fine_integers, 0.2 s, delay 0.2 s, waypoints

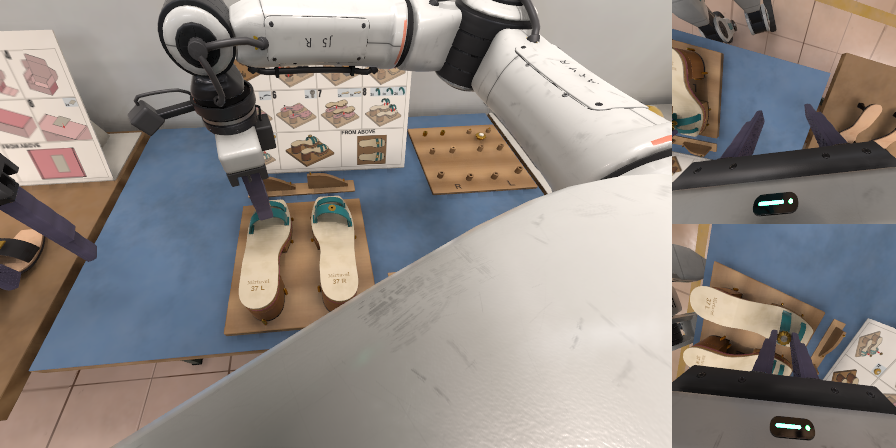R 446 -79 107, 0 0 -100, 98 -20 0, 25. L 456 202 158, 0 0 -100, 7 100 0, 76. Head -31 55. Camera 132 -38 462, 49 -30 -82, -52 -85 0
44618,-7930,10704,-24323,-19871,-3,2467,45613,20171,15781,-1048,-31355,-19,7628,-5491,9579

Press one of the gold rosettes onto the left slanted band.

44514,-7900,10504,-24329,-19864,-2,0,45536,20145,15781,-1057,-31355,-20,7628,-5471,9579
